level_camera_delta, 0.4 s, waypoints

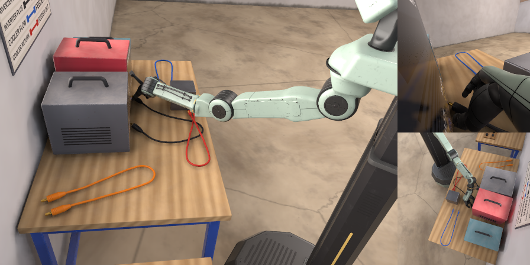R -221 880 1406, -57 76 33, 51 0 86, 28, tips 19 23 149, 20 87 150, 8 52 89, -13 48 79. Base. Camera 1725, 5 61 79, 100 -8 0

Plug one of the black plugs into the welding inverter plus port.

R501521500500500500497t500503500i499499500m501500500r500500501 B500500500
